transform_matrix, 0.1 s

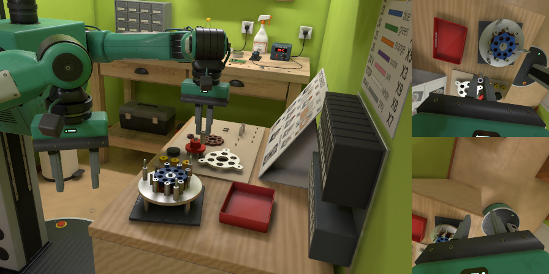R 460 -431 182, 0 0 -100, -88 -48 0, 46. L 614 -118 178, 0 0 -100, -100 -2 0, 13. Camera 766 -878 503, -17 90 -41, 98 21 6
right matrix: 0.480 -0.878 0.000 0.460 -0.878 -0.480 0.000 -0.431 0.000 0.001 -1.000 0.182; gripper: 0.046
left matrix: 0.016 -1.000 0.004 0.614 -1.000 -0.016 0.001 -0.118 -0.001 -0.004 -1.000 0.178; gripper: 0.013

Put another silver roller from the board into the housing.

right matrix: 0.480 -0.877 0.000 0.460 -0.877 -0.480 0.001 -0.431 0.000 -0.001 -1.000 0.182
left matrix: -0.001 -1.000 0.003 0.607 -1.000 0.001 0.002 -0.159 -0.002 -0.003 -1.000 0.179; gripper: 0.010
